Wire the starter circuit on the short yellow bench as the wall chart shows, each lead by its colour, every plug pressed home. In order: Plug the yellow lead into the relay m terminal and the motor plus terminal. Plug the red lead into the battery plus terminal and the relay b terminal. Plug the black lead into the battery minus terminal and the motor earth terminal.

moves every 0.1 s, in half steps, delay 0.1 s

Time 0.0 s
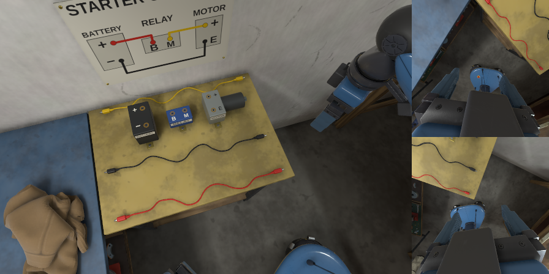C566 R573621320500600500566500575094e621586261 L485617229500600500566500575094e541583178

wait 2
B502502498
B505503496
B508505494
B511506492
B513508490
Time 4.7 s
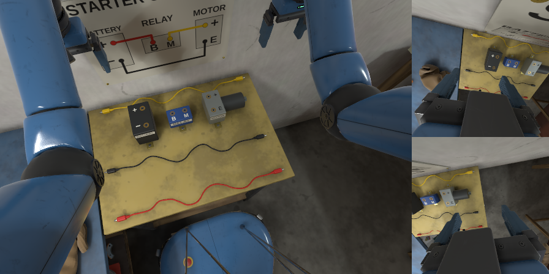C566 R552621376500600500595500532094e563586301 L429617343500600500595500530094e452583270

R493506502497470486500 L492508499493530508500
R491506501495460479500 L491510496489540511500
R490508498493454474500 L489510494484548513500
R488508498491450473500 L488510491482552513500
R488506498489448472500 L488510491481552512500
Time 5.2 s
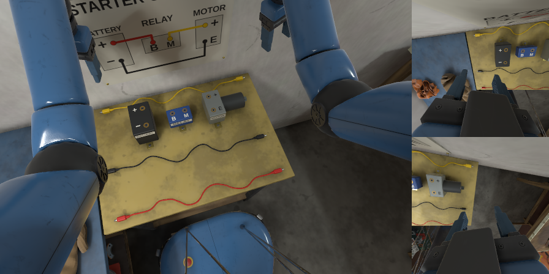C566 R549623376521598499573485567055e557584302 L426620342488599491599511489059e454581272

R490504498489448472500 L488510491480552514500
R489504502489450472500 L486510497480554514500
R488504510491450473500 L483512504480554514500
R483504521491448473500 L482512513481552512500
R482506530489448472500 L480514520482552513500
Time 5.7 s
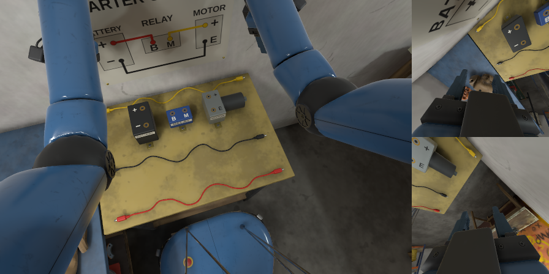C566 R546624378543590505532480592055e551583302 L422623341471594483582515444059e456581274

R481508533489450472500 L477514526482552514500
R480510535489450472500 L479516528480552514500
R479516533491450473500 L480520529481552512500
R480520529492452476500 L482526525483550511500
R484528520493460480500 L487530517488540510500
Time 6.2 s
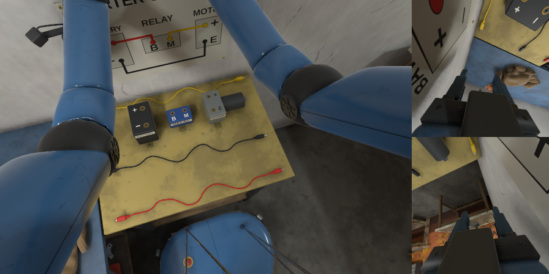C566 R540628388560576523476490597055e542579304 L416629350450586487538508408059e458577278

R487530512495472485500 L492530510491528507500
R492524505498484493500 L494524504494516504500
R495516502 L496514500499508502500
R498508499500498500500
hold
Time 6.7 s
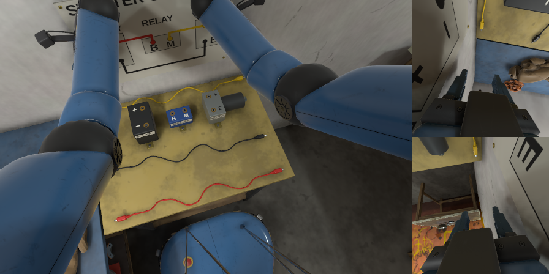C566 R538634390562573530462495592055e541578304 L415635351445583490524505403059e459577278

R501500498
hold
hold
R500506500e500506500 L500506500e501504503
R500516500e500518500 L500516500e501516503
R500528500e500530500 L500528500e500528500
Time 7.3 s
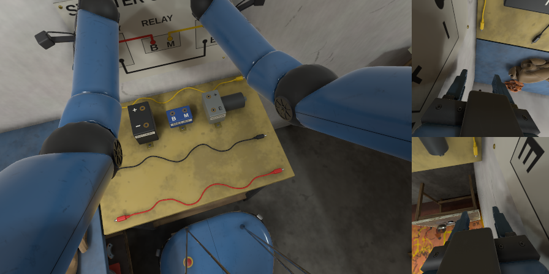C566 R538635389562573530462495592055e541580304 L415636351445583490524505403059e459579278

R500538500e500536500 L500538500e500536500
R500548500e499538502 L500548500e501538503
R500548500e499538502 L500550500e501538503
R500542500e500540500 L500544500e499538502
R501538498e500540500 L500538500e500540500
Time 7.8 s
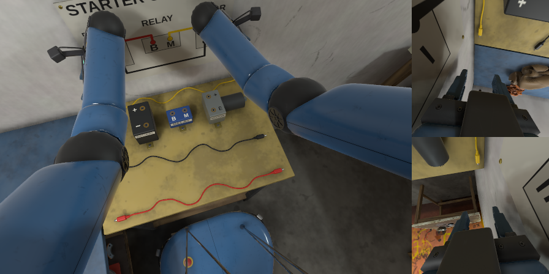C566 R538647390562573530462495592055e540590304 L415648351445583490524505403059e459590278

R501536498e500540500 L501534498e500540500
R501538498e500540500 L501536498e500538500
R500536500e500540500 L500536500e500538500
R500538500e500540500 L500538500e500540500
R500540500e500540500 L500540500e500540500
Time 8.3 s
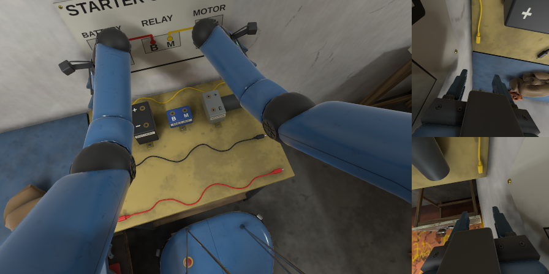C566 R538658390562573530462495592055e540601304 L415658351445583490524505403059e459601278

R500540500e500540500 L501540498e500540500
R500538500e500540500 L500538500e500538500
R500538500e500540500 L500538500e499538502
R501538498e500540500 L500538500e500540500
R501538498e500540500 L501538498e500540500
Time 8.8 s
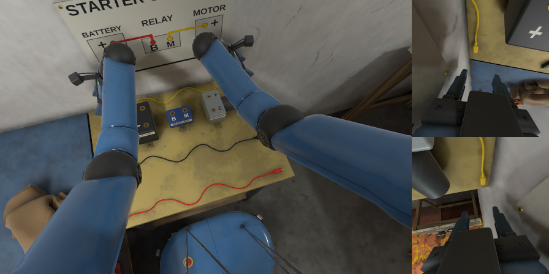C566 R538669390562573530462495592055e540612304 L415670351445583490524505403059e459612278

R500536500e500540500 L501536498e500538500
R500532500e500540500 L500532500e500538500
R500524500e501542498 L500524500e500540500
R501514498e501528498 L500514500e500526500
L501504498
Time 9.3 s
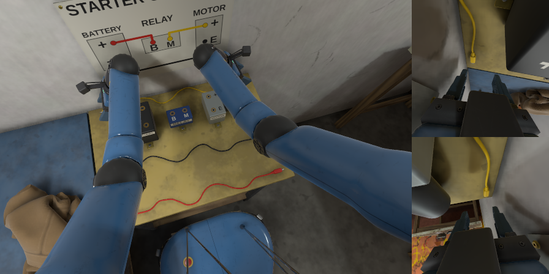C566 R538678389562573530462495592055e541622304 L415678351445583490524505403059e459622278

hold
hold
hold
hold
R499506502500500500504 L499506502
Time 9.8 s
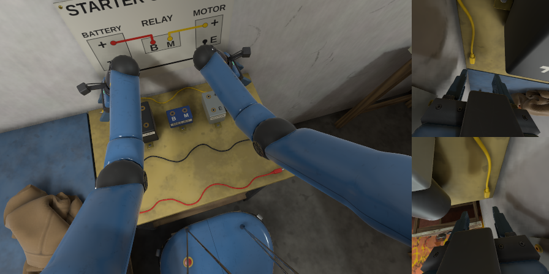C566 R538678389562573530462495592055e541622303 L415678351445583491524505403059e459622278

R499512502498502499500 L499510502500498500500
R499516502498504499500 L497516503501498498500
R501520503 L496520505501498496500
R499520504500504500500 L496520505501498496500
R497520503498504499500 L499520504501498496500
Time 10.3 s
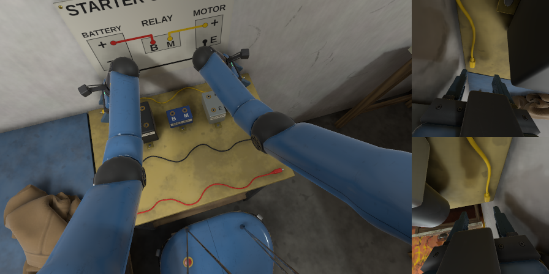C566 R538682390563573528464496593059e539618307 L414682352447584490526505404059e458619280

R497520501 L501524503
R500522500 L501524503
R500522500 L502520501
R499518502 L502516501
hold
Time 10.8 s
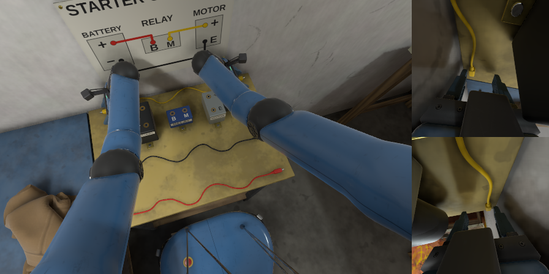C566 R537688391564573526465497594059e536612313 L414689353448585490527505404059e457617283

L500502500
L500500500
R501500498500500500460 L500500500500500500460
R501500498500500500460 L500498500500500500460
R500500500500500500460 L500500500500500500460
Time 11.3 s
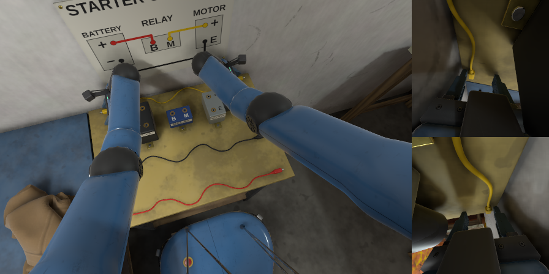C566 R537689391563573526465497594059e536611313 L414689353448585490527505404059e457616283

hold
hold
L501498498500500500460
L501498498500500500467
hold
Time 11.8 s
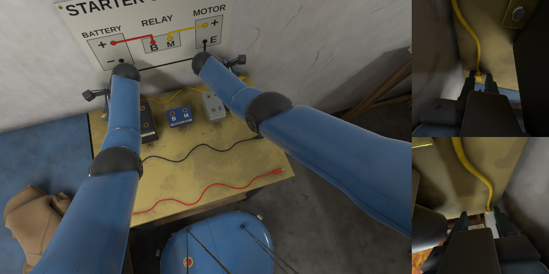C566 R537689391563573526465497594059e535611313 L414689353448585490527505404019e457616283

R500500500500500500460
R500500500500500500460 L500500500
hold
hold
hold
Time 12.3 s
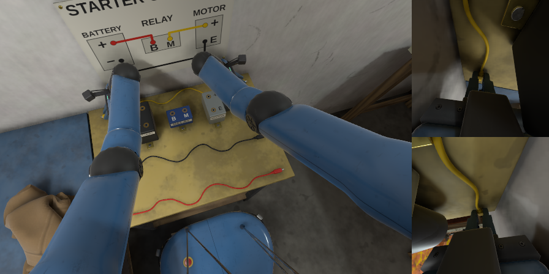C566 R537689391563573526465497594013e535611313 L414689353448585490527505404013e457616283

hold
R501496498e500498500 L500496500
R501486498e500486500 L500486500e500486500
R500470500e500470500 L500472500e500470500
R500456500e501466496 L501458498e500462500
R501446498e506472489 L501446498e500462496
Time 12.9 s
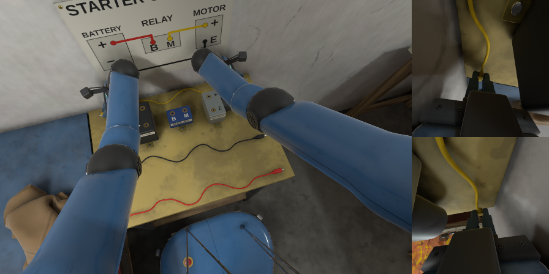C566 R537683391563573526465497594013e536606313 L414683353448585490527505404013e457611283

R501446496e506472489 L501446498e500464496
R501454498e501462498 L500454500e500458500
R500460500e499456502 L500460500e499458502
R500462500e499456502 L500460500e500458500
R500458500e499456502 L500458500e500458500
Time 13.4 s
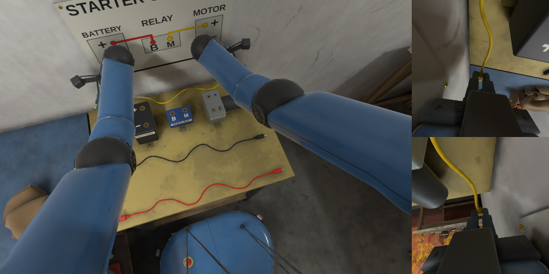C566 R537670391563573526465497594013e536596312 L414670353448585490527505404013e457599282

R500456500e500458500 L501458498e500458500
R501458498e499456502 L501460498e499458502
R501468498e494444511 L501468498e499454504
R500482500e493456512 L500482500e498466506
Re498484506
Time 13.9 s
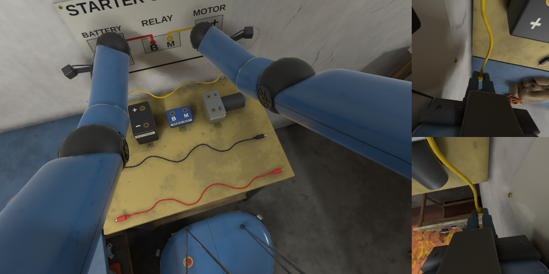C566 R537661391563573526465496594013e535583313 L414661353448585490526505404013e457588283

hold
hold
hold
hold
R501492496501502503500 L501492496503498497500
R503486493503506510500 L503486493508494495500
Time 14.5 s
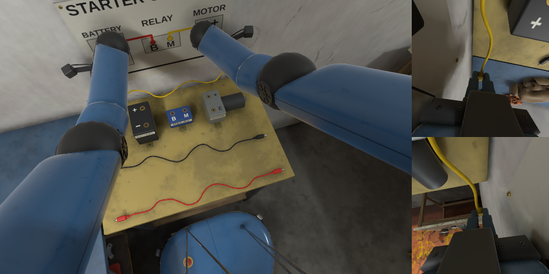C566 R537661391563573526465497594013e536584312 L414661353448585490527505404013e457589282

R507482488504510519500 L509482486517486489500
R509478482506516528500 L517478483523480483500
R510482480509522540500 L522478483533474476500
R510486480508524546500 L525480484538470472500
R508486479508524548500 L532484484540468473500
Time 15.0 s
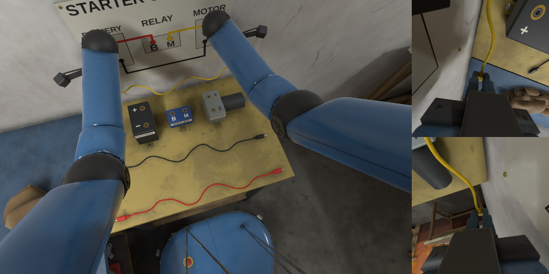C566 R539656387545586523482484597013e548599301 L418656349464593503545520413013e457601267

R506484479509526548500 L535486486540468473500
R505484476509526548500 L544486487541468471500
R502486473509526548500 L552486488541468471500
R501486470508526548500 L555486491541468471500
R501484468508526548500 L557486492541470471500
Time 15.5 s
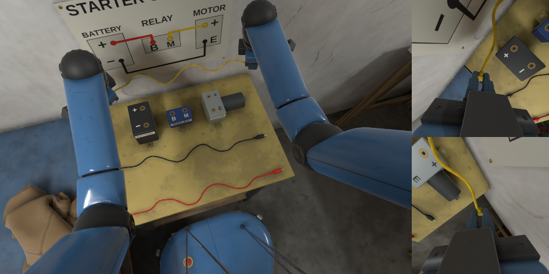C566 R540653381512596524513474596013e558607291 L429653346483594529573532440013e459610252

R499486470510526547500 L559488492540470473500
R492488471510524547500 L563492492540470473500
R475498471509522544500 L572502497538472474500
R455508472507520539500 L584514504534474477500
R435520473506518534500 L594524512531476480500
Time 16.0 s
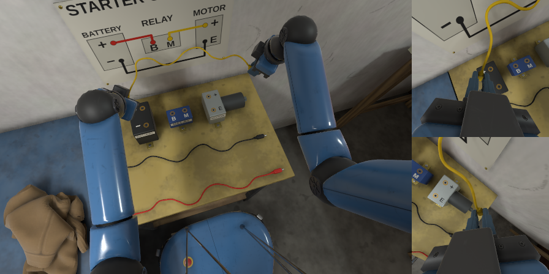C566 R537650372474590535548481586013e566614273 L448651344493579561595524479013e466616228

R422530475506518534500 L600532519529478481500
R417534477507516533500 L607538523527480480500
R417532477508516531500 L607542528527482480500
R426536481506514528500 L591546526525482484500
R440540488505512526500 L570550524522484487500
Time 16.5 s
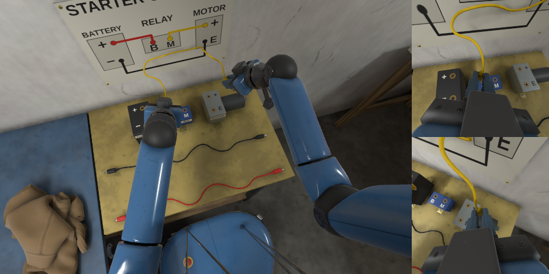C566 R515658365455576546565493575013e567616262 L476661350492561579600508504013e469616226

R458542499504510519500 L543550521515490489500
R474540507502506511500 L521544519509494493500
R487528506 L507530511
R495514502501500503500 L501516503501498498500
R498506499
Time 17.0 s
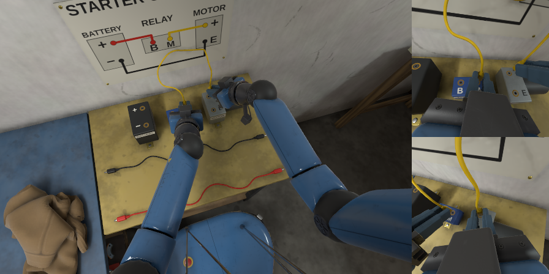C566 R507668365448569551570500571013e566616262 L485672354490553584599500512013e471616231

hold
hold
hold
R497500497 L497502497
R495502496 L496502494
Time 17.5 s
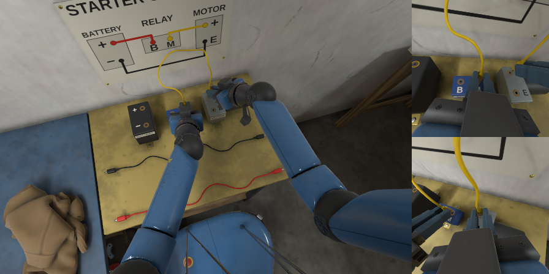C566 R506668365448568551570500571013e566616262 L485672354490553584599500513013e471616231

R497504497 L496502494
R499506497 L497504497
R500506500 L498508499
R500508500 L500508500
R502510501 L500508500
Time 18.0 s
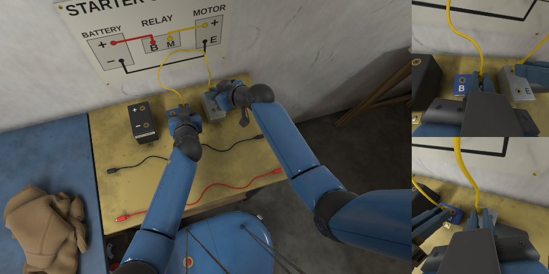C566 R506670365448568551570500571013e566616262 L484674353489553584599500513013e471616231

R502512501 L500510500
R500516500 L499516497
R501520498 L500520496
R501526498 L497526497
R501530498 L497532497
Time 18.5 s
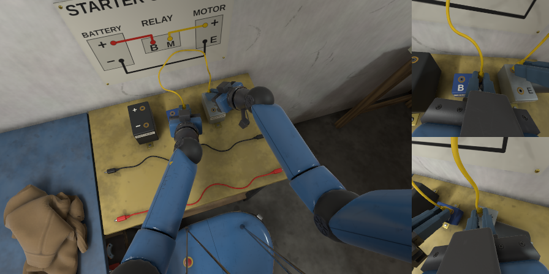C566 R506671365448567552571500571013e566616262 L484676353490551585599500512013e472615232

R501526498
R501522498495500496500
R501514498 L497514497494500500500
R501506498 L497506497
L497504497
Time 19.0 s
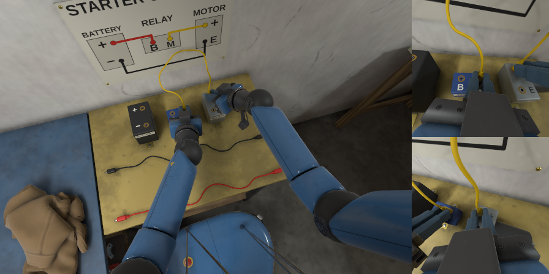C566 R506673365448567552571500571013e566616262 L484677353490551585599500512013e472616232

hold
hold
R501504498499500497514 L497504497497500501514
R501504498498500499513
hold
